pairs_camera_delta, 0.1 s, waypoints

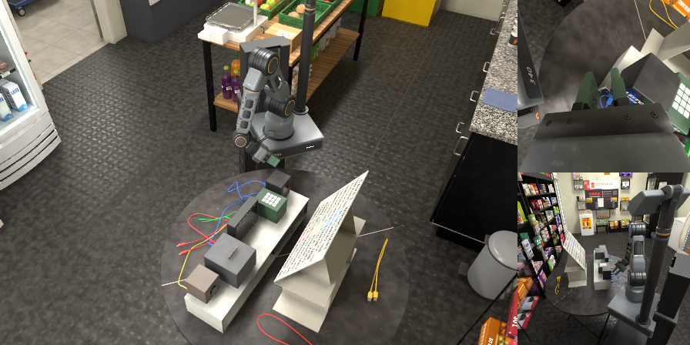R 72 -52 1891, 80 51 32, 14 36 -92, 24. Base. Camera 1535, 1 -70 -72

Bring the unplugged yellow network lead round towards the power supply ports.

position x=+57 y=+11 z=-22 rotation rx=+3.4 ry=-12.8 rz=+2.9 | base forward=+0 left=+0 turn_left=+0.0
